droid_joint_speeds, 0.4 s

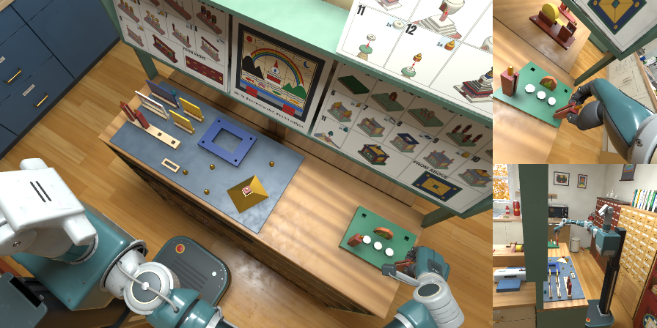R joints 84 90 -84 64 108 -57 -33, 470 -651 133, 1 -1 -100, 100 2 1, 15, tips 14 32 125, 23 61 125, 6 62 125, -10 43 56, -22 41 51. Torso joints 690. Base. Camera 183 -367 1027, 30 26 -92, 57 -82 -5

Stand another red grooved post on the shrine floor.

[-0.04, 0.01, -0.02, 0.01, 0.03, 0.05, -0.01, 1.00, 0.000, 0.000, 0.000, 0.000, 0.000, 0.000, 0.000, 0.000, 0.000, 0.000, 0.000, 0.000, 0.000, 0.000, 0.000, 0.000, 0.000, 0.000, 0.000]
